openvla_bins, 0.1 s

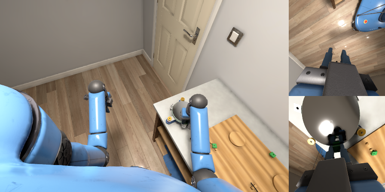R 246 151 810, 0 56 83, 100 8 -6, 23. L -225 76 856, 3 53 85, -21 83 -51, 30. Base. Camera 851, 0 -56 -83

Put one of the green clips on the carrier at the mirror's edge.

128 128 129 128 128 128 0 128 128 128 128 128 128 82 128 128 128
